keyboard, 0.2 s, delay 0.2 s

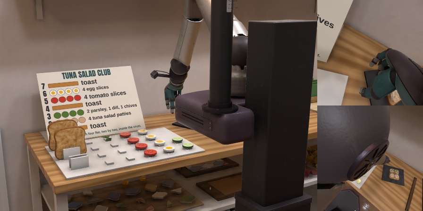R 46 437 1686, 0 100 0, -21 0 98, 38, tips 15 10 124, 15 83 125, 7 43 74, -10 40 66, -21 39 59. Base. Camera 529, 0 24 97, 100 1 0

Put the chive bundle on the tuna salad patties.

> a38 f5 s24 q2
